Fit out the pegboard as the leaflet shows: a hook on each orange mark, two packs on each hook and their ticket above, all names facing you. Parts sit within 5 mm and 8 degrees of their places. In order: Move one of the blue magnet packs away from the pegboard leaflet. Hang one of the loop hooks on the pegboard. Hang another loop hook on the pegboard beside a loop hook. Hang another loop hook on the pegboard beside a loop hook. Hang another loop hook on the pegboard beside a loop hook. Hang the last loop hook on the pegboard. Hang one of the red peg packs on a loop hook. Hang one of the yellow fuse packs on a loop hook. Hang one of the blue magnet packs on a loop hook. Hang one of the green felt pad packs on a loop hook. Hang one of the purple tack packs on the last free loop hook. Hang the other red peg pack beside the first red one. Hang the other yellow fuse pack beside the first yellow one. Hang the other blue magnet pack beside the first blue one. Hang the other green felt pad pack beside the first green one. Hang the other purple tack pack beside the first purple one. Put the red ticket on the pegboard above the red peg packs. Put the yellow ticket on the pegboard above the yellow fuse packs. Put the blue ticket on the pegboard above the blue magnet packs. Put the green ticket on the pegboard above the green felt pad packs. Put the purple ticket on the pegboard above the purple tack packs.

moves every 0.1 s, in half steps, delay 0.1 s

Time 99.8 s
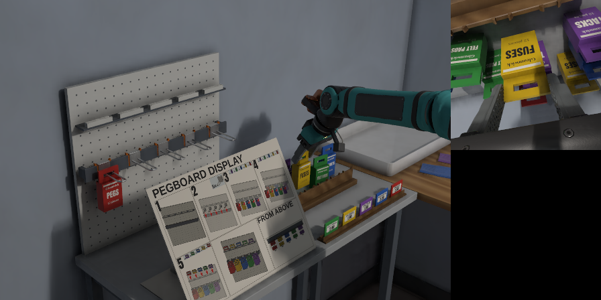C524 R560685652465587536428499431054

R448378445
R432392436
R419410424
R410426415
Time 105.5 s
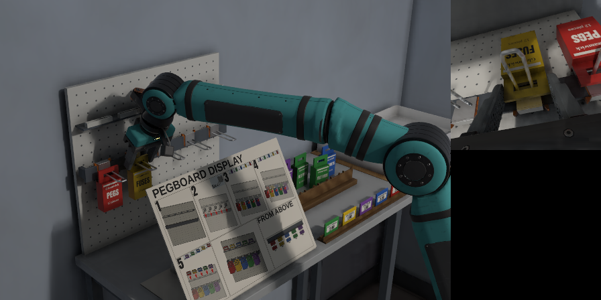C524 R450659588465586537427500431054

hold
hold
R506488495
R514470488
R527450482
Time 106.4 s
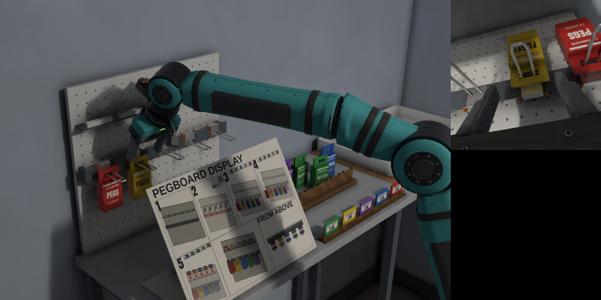C524 R455651585465586537428500431072

R620476557
R627490569
R628498575
R628504580500502500500
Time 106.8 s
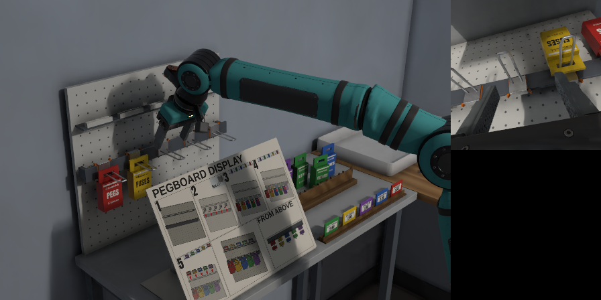C524 R470646591466586537427500432072

R626508581
R626510581
R627510583
R627512583
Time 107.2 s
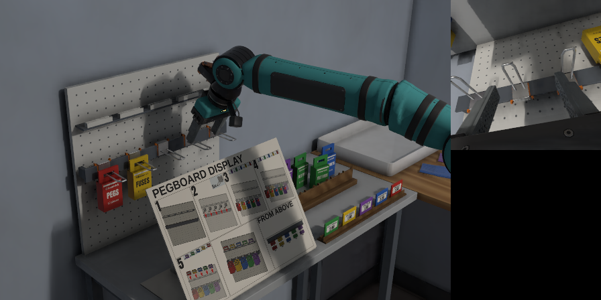C524 R491648606466587537427500432072

R625512584
R625514584500502500500
R623514585
R623518585
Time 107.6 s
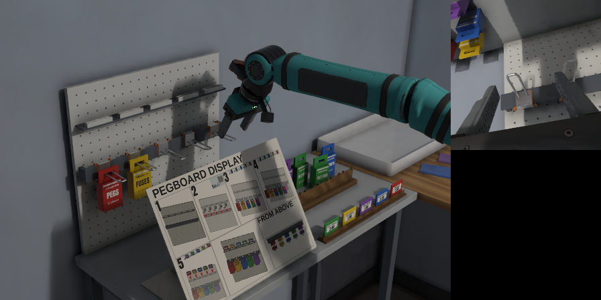C524 R510650619466587537427500432072

R619522587502502499500
R618526588
R618528588502504499500
R617530588
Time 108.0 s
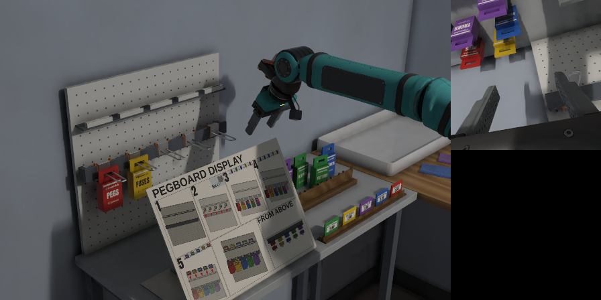C524 R527653631466586537426499433072

R615532588
R614534589
R612536589
R612536589
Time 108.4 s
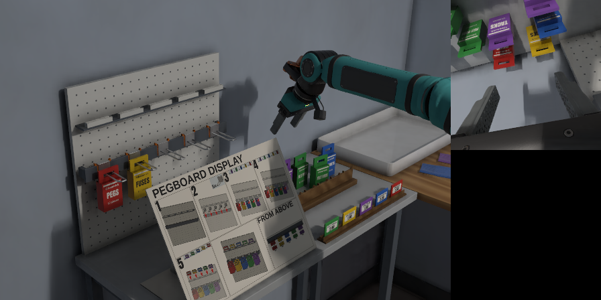C524 R547659647466586537425499433072

R612536589
R612538589
R610540590502502499500
R610544588
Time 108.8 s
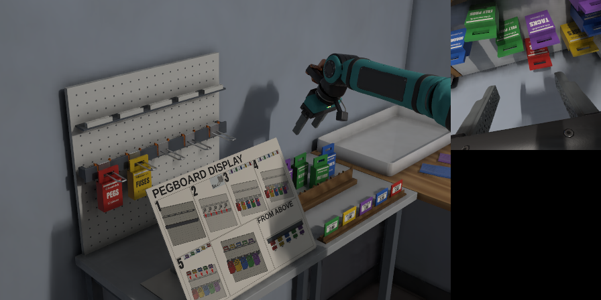C524 R564665661466586537425499434072

R607548587500504500500
R597554581
R584554572
R566552557
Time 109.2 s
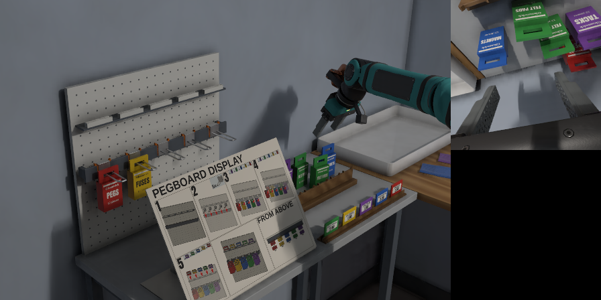C524 R581673675466586537425499434072

R547544540
R530530525
R514516513
hold
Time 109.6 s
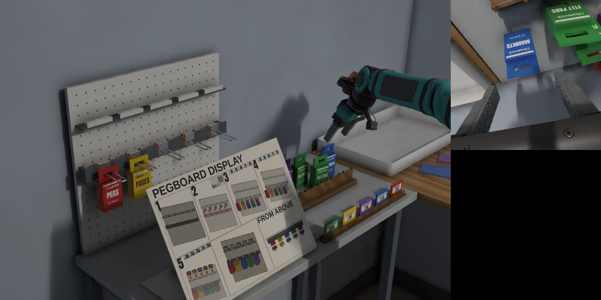C524 R590681683467586537424499435072

hold
R501498497
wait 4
R495496496
hold
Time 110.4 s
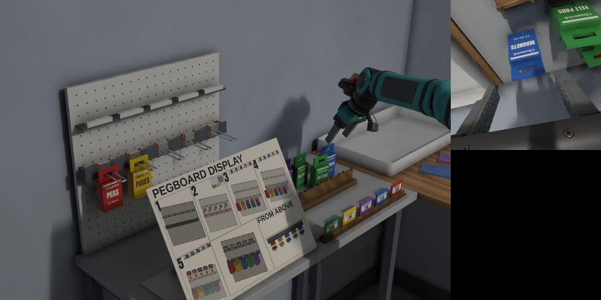C524 R591682684467586538424499435072

hold
hold
R500498496
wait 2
R491512505
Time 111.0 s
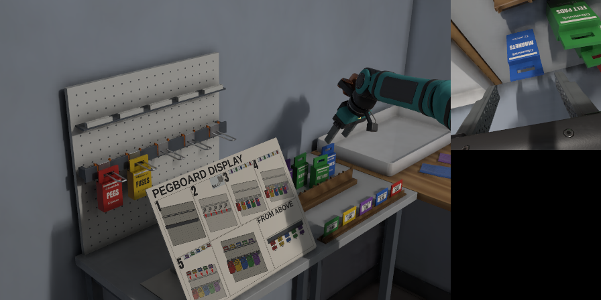C524 R590682684467586538424499435072

R485528513501500497500
R478548522
R475556525
R478554522
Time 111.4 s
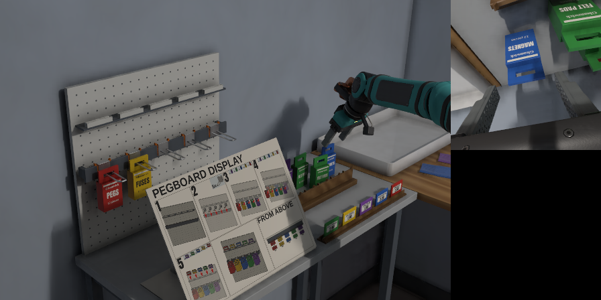C524 R588687686468587538424500435072

R482542517
R489526509
hold
hold
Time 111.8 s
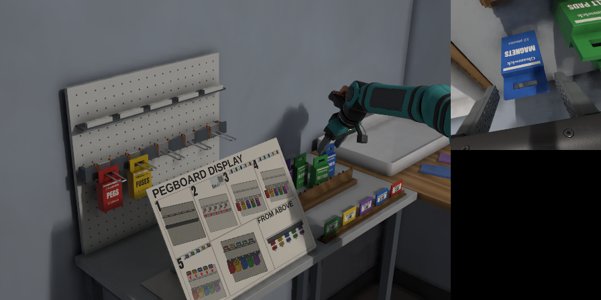C524 R585694689468587538424500435072

hold
hold
R499496498500500500475
hold
hold
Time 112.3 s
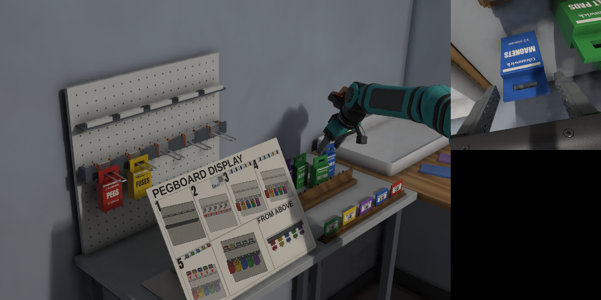C524 R585694689468587538424500435060

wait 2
R501496497501500502492
R501486497
R501464497
R494432494
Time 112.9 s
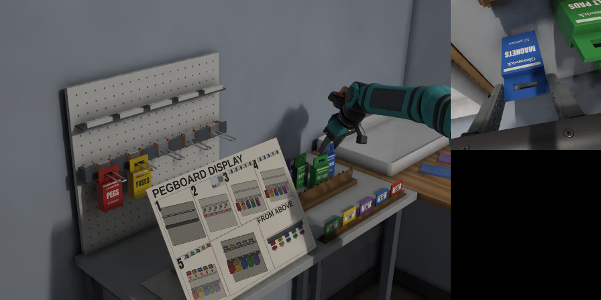C524 R585694689467587538424500435054

R486400487
R473378477
R459370461
R445374444502498499500
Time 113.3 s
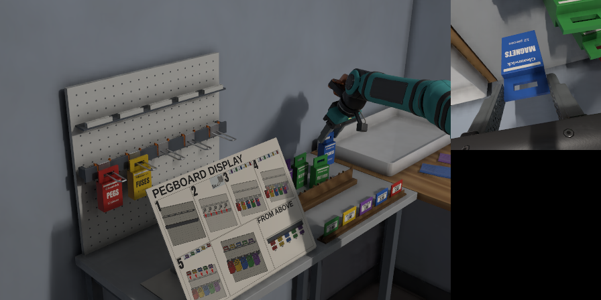C524 R584681688467587538424500435054

R435386427
R424404412
R415422402500498500500
R407438394
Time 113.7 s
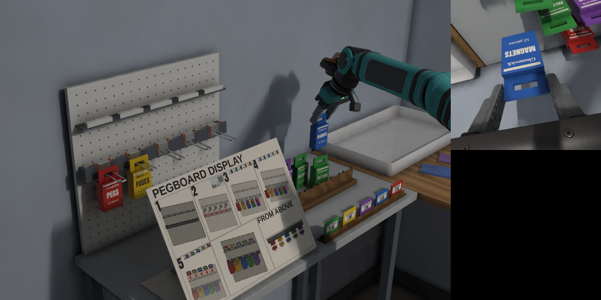C524 R576665680468586538425501434054

R404450392
R400456389
R400462389498498501500
R399464387
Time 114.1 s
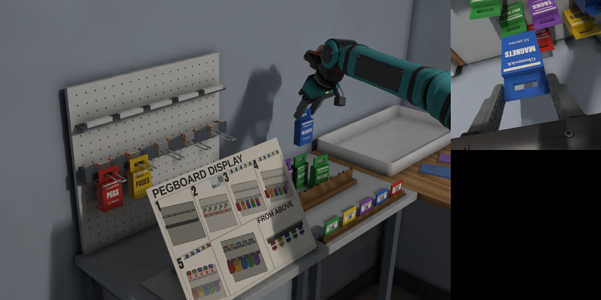C524 R559655662468587538425501434054

R400466387
R399466388500496500500
R399468387
R400470389
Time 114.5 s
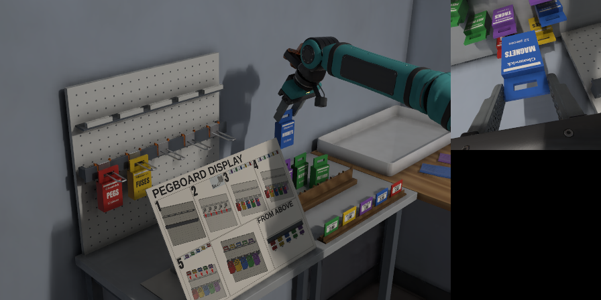C524 R543650645467587538425501434054

R400468389
R400468389
R399470390498498501500
R398470390
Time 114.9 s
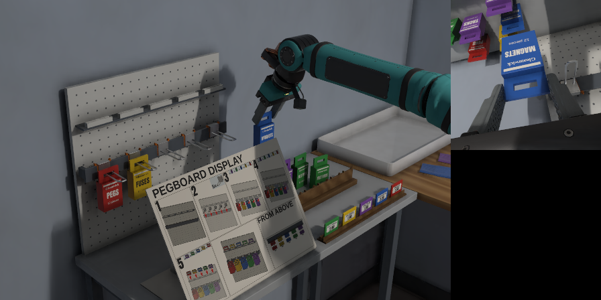C524 R529646630467587538426501433054

R397472391
R396474391500496500500
R394476392
R392480395
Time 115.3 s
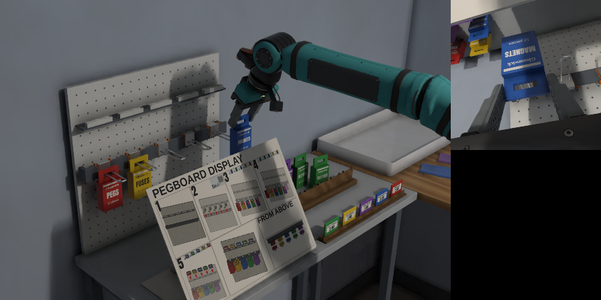C524 R511641611467587537426501432054

R391488398
R393500408
R400516425
R417526445
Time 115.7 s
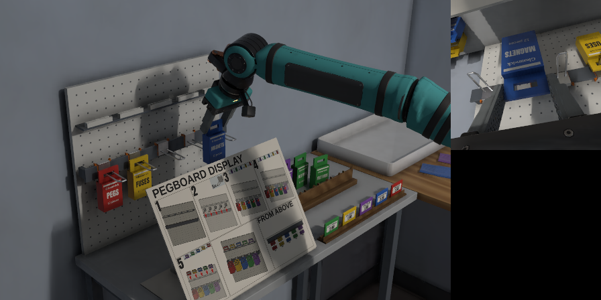C524 R494639595467587537427502432054

R440530462
R462524477
hold
hold
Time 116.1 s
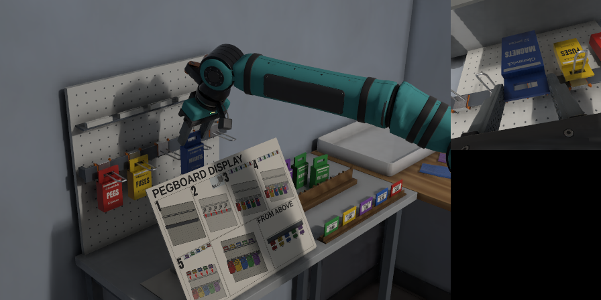C524 R482644588467587537427501431054

hold
R503500501500498500500
hold
hold
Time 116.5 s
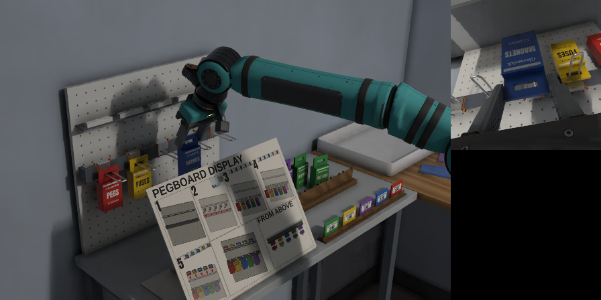C524 R481644587466587537427501431054

hold
R503514501
R503534501501500502500
R502554504
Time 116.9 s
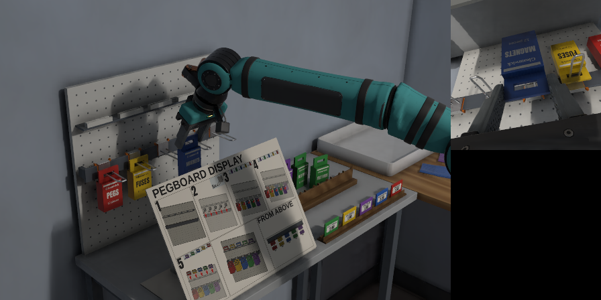C524 R481646587466587537428501431054

R500562504
R495558512501500502500
R487546518
R481528524
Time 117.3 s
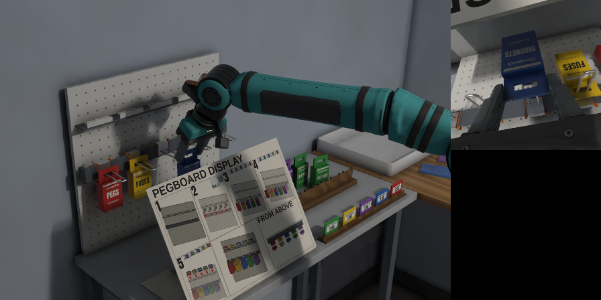C524 R480655589466586537428501431054

R475514526
R470504534
R463498542
R456496550
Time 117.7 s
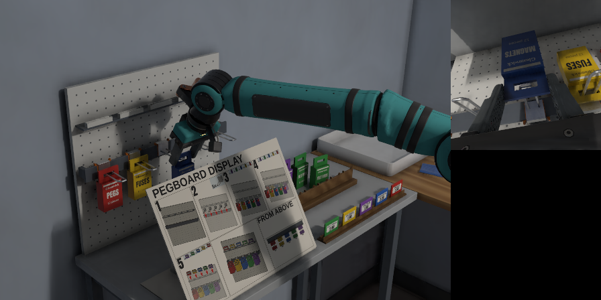C524 R476658593465586537428501431054

R451498553
R455500548
R462502540
R477500525
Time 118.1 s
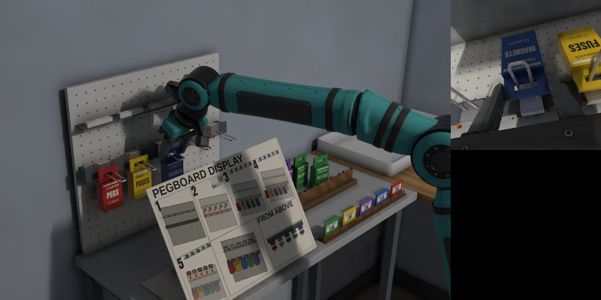C524 R468659601466586537428501431054

R489498513501500502500
hold
hold
hold
hold
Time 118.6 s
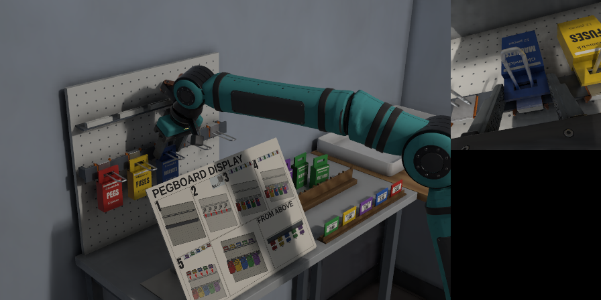C524 R466659603465586537428501431054

hold
R505496502
R508496503
hold
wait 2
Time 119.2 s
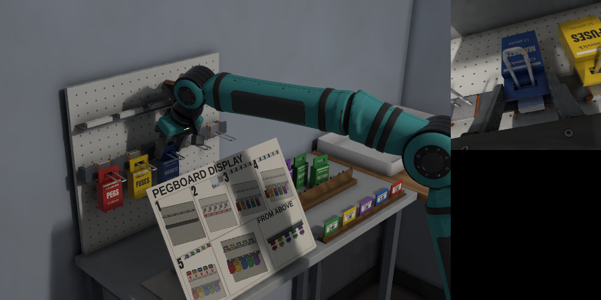C524 R466659604465586537428501431054

hold
R502498499500500500518
hold
hold
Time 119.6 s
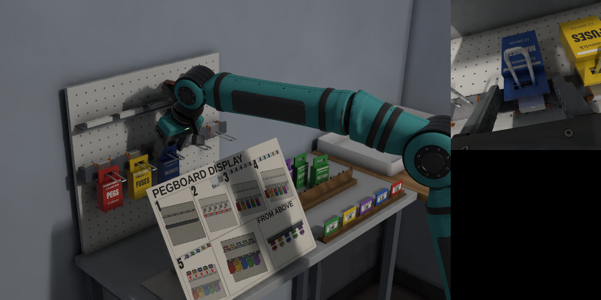C524 R466659604465586537428501431072

hold
R507488496
R514472488
R526452482
R543436479
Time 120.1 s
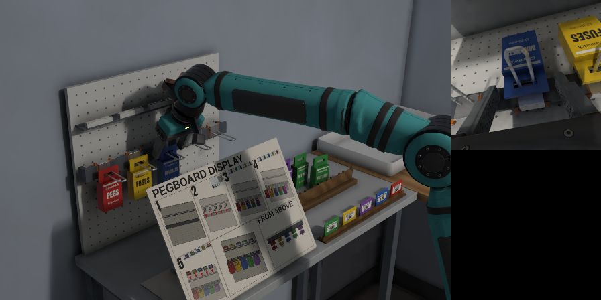C524 R467657603465586537428501431072

R566436488500502500500
R596448506500504500500
R618468526
R633488545498504501500
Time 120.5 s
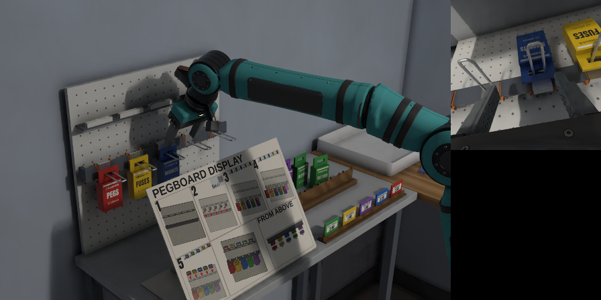C524 R475649601466586537427501431072

R639502554498504501500
R640514561500506500500
R639520564500506500500
R637524564500506500500
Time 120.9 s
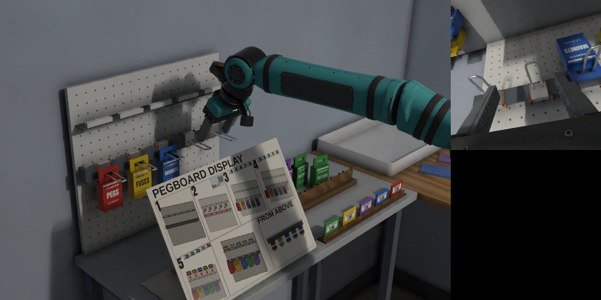C524 R498649610466586538426500433072

R636526569500506500500
R635528569500506500500
R632532572501506497500
R630534573501506497500
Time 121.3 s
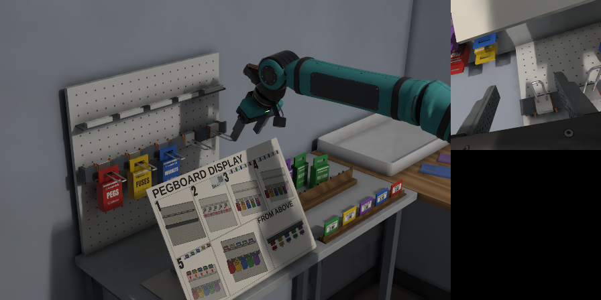C524 R519654621467586538424499435072

R627538576501506497500
R626538579500506500500
R627540578500506500500
R626540580500506500500
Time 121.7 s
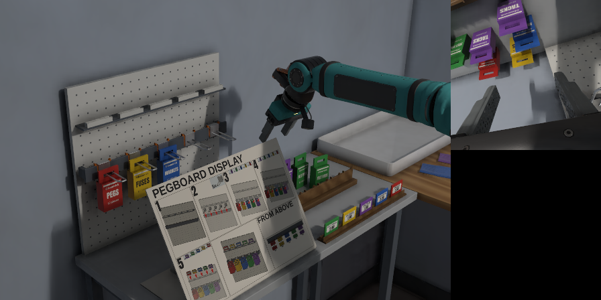C524 R539660633468586539422499437072

R624542579502506499500
R622544579502506499500
R621548579502506499500
R620552579499506498500
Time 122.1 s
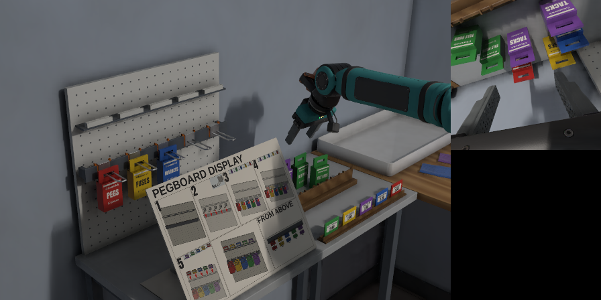C524 R558667646469586540420499440072

R612556575
R596558565499504498500
R577556554502504499500
R554548538
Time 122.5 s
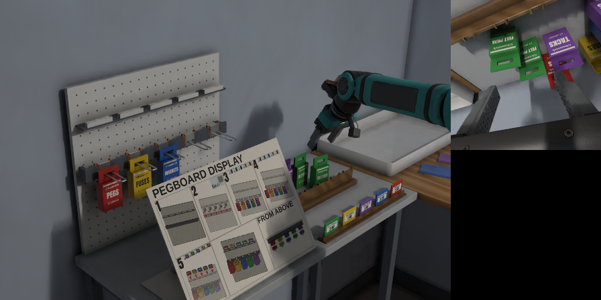C524 R575676658470587540419499442072

R536536524
R518520512
hold
hold
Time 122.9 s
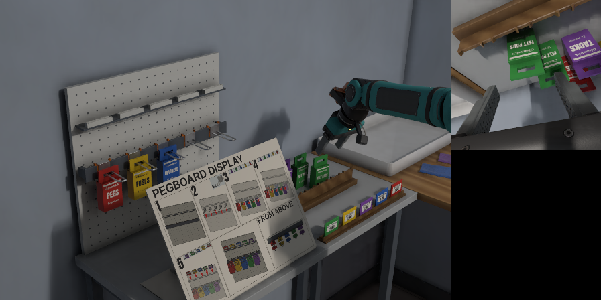C524 R581682662471586541418499442072

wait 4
R499496496
R497496495
hold
hold
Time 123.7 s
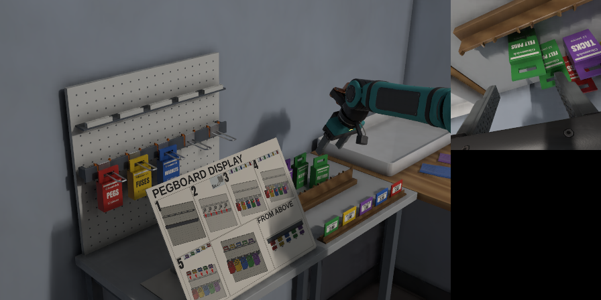C524 R581682662471586541418500442072

R500498497
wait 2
R495512506
R488530514
R481548521
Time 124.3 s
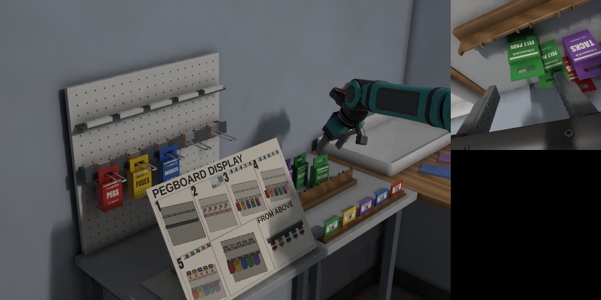C524 R581682662471586541418500442072

R479556525
R480552524
R484542519
R490524510
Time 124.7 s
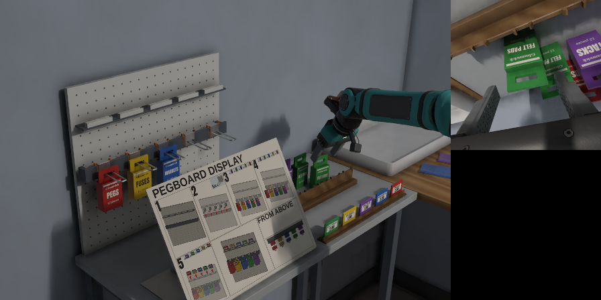C524 R578689665471587541418500443072

hold
R497502500
hold
hold
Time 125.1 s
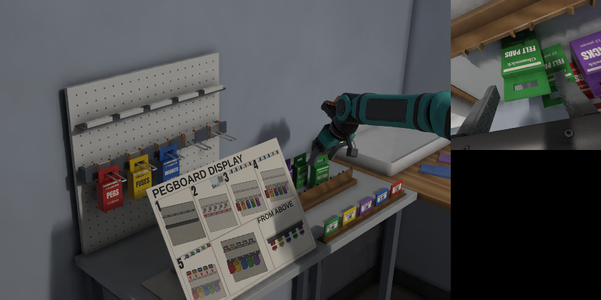C524 R576694667471586541418500442072

R500498497500500500476
hold
hold
hold
R499486498
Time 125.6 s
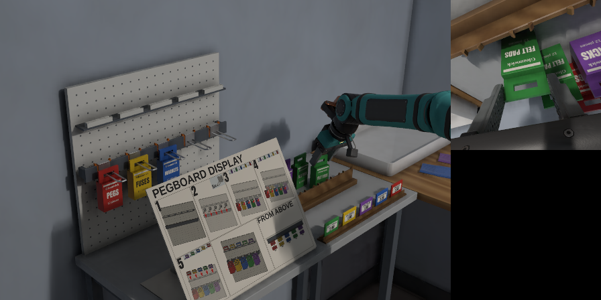C524 R576694667471586541418500442054

R500464497500500500492
R495436489
R483410473500498500500
R464398452
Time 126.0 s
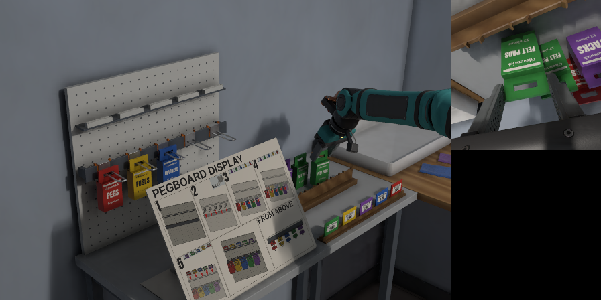C524 R576689667471587541418500442054

R441396434500496500500
R425404420500494500500
R411414414500494500500
R405422410500494500500
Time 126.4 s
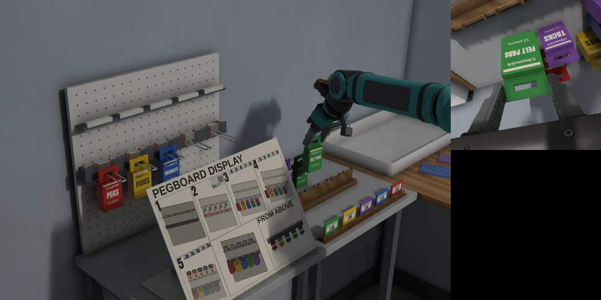C524 R567673657470587540419500441054

R400426409500494500500
R398430409500494500500
R396434408500494500500
R396434408498494501500
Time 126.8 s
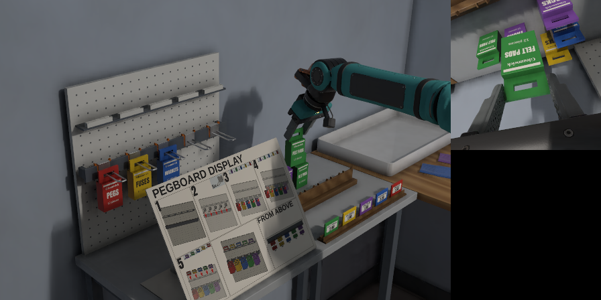C524 R551662643470587540421501438054

R395434408498492501500
R394434409
R394436408501492502500
R393438408501494502500
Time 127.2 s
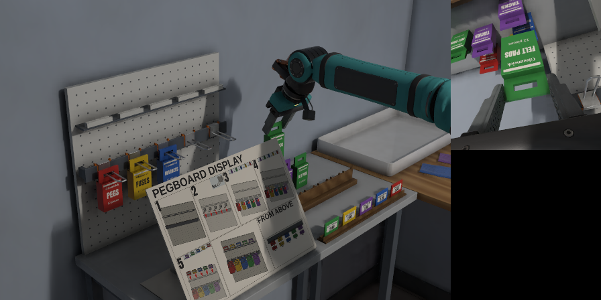C524 R535652629469587538423500436054

R394442407500494500500
R391446409498494501500
R386454411498494501500
R389468419499494503500
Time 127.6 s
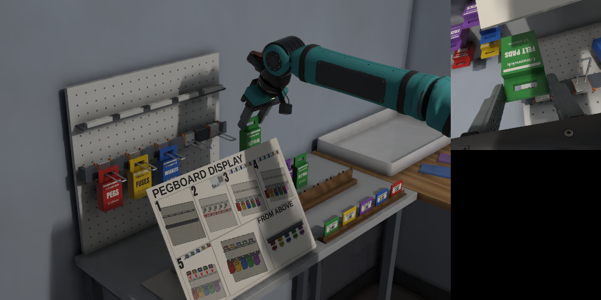C524 R517643615468587538425501434054

R395490431500494500500
R412508448
R437520464500496500500
R461520478
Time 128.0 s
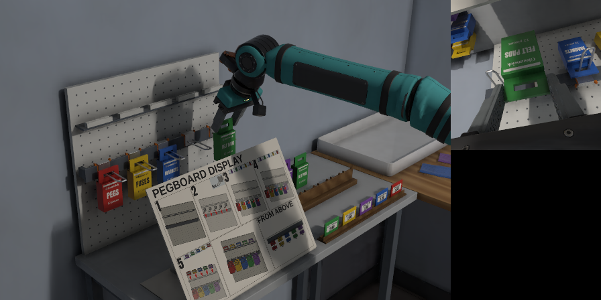C524 R501642605467587537427501432054

R483512489499498503500
hold
hold
hold
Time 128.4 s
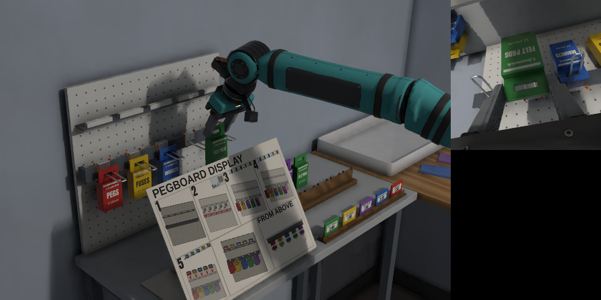C524 R497645603466587536428500431054

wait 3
R504498500
hold
hold
R504496500
hold
hold
R503516501
R501536502503500501500
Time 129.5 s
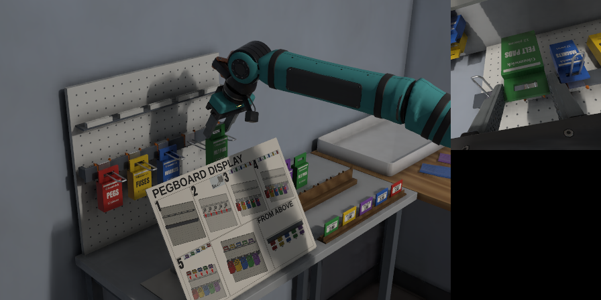C524 R498645603466587536428500431054

R499556503
R497562504504500503500
R493556508
R486546516
